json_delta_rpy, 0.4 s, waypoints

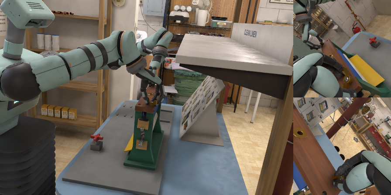R 651 -117 245, 0 0 -100, 96 27 0, 6, tips 12 31 104, 19 46 105, 3 54 105. L 622 130 245, 0 0 -100, 2 100 0, 36, tips 13 -14 105, 17 -64 105, 3 -63 105. Base. Camera 745 -882 504, -13 94 -30, 98 16 8

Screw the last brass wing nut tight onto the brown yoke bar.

{"right": {"position": {"x": 4.7, "y": 0.2, "z": 0.4}, "rotation": {"roll": -0.2, "pitch": 0.2, "yaw": -43.8}, "grip": 0.00, "thumb": {"thumb_x": 3.5, "thumb_y": 20.4, "thumb_z": -8.6}, "index": {"index_x": -1.6, "index_y": -10.5, "index_z": -4.6}, "middle": {"middle_x": 0.8, "middle_y": -9.0, "middle_z": -3.5}}, "left": {"position": {"x": -0.1, "y": 0.6, "z": 0.0}, "grip": 0.46, "thumb": {"thumb_x": -0.3, "thumb_y": 0.1, "thumb_z": 0.1}, "index": {"index_x": -0.1, "index_y": 0.0, "index_z": 0.0}, "middle": {"middle_x": 0.0, "middle_y": -0.1, "middle_z": 0.1}}}
